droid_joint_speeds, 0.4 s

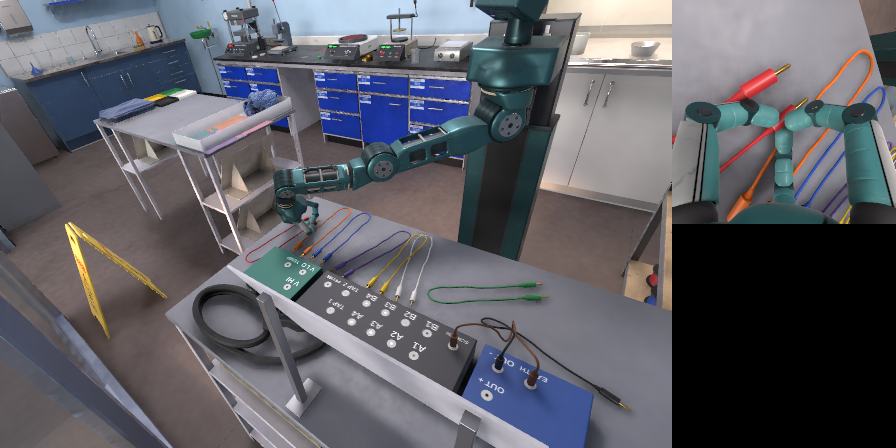R joints 44 74 21 -30 -84 -161, 419 -446 826, -48 15 -86, -24 92 30, 9, tips 0 -15 136, 9 5 134, -12 7 137. Torso joints 485. Base. Camera 1043 224 1503, -59 -54 -60, -59 79 -12

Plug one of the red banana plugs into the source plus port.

[0.00, -0.07, 0.25, 0.01, -0.16, -0.09, 1.00, 0.000, 0.000, 0.000, 0.000, 0.000, 0.000, 0.000, 0.000, 0.000, 0.000, 0.000, 0.000, 0.000]
